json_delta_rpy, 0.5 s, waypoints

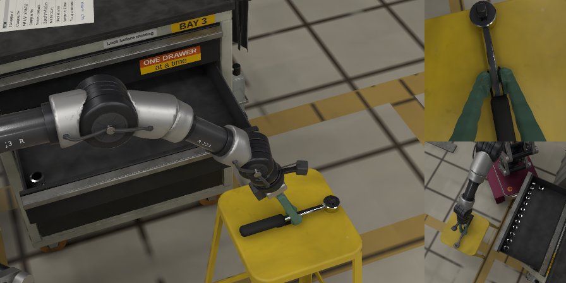R 559 -587 669, 28 -28 -92, -70 -71 0, 13. Camera -416 -872 1974, 62 31 -73, 42 -91 -2

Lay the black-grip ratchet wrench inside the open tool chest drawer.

{"arm": {"position": {"x": 1.8, "y": 6.1, "z": 60.5}, "rotation": {"roll": 0.5, "pitch": 0.4, "yaw": 0.1}, "grip": 0.00}}
